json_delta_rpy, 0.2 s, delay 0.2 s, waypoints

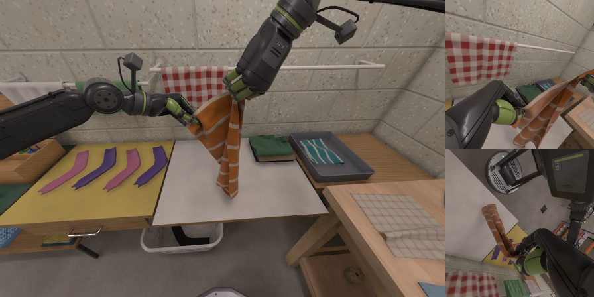R 479 -39 477, 69 46 -56, -71 26 -66, 0, tips 13 46 121, 22 55 124, 4 56 124, -12 52 122, -27 54 109. L 512 80 373, -9 -78 -62, -99 15 -4, 0, tips 14 -41 125, 22 -50 126, 3 -49 126, -13 -47 122, -28 -49 110. Base. Head 0 40. Camera 108 1 599, 76 0 -65, 0 -100 0

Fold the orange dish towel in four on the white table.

{"right": {"position": {"x": -1.2, "y": -1.6, "z": -1.1}, "rotation": {"roll": -7.2, "pitch": -5.1, "yaw": 10.0}, "thumb": {"thumb_x": 3.7, "thumb_y": 9.2, "thumb_z": -4.0}, "index": {"index_x": -1.3, "index_y": -7.8, "index_z": -2.8}, "middle": {"middle_x": 0.4, "middle_y": -2.5, "middle_z": -0.7}, "ring": {"ring_x": 0.0, "ring_y": 0.8, "ring_z": 0.0}, "little": {"little_x": -0.6, "little_y": 0.9, "little_z": 0.0}}, "left": {"position": {"x": -3.0, "y": 5.9, "z": 5.3}, "rotation": {"roll": 3.3, "pitch": -1.0, "yaw": 0.1}, "grip": 0.01, "thumb": {"thumb_x": 3.9, "thumb_y": -21.5, "thumb_z": -9.6}, "index": {"index_x": -2.4, "index_y": 13.3, "index_z": -5.5}, "middle": {"middle_x": 1.1, "middle_y": 7.4, "middle_z": -3.9}, "ring": {"ring_x": 0.0, "ring_y": -0.5, "ring_z": -0.1}, "little": {"little_x": 0.1, "little_y": 0.0, "little_z": 0.0}}, "base": {"forward": 0.1, "left": -0.5, "turn_left": 0.1}, "head": {"pan": 0.2, "tilt": 0.1}}
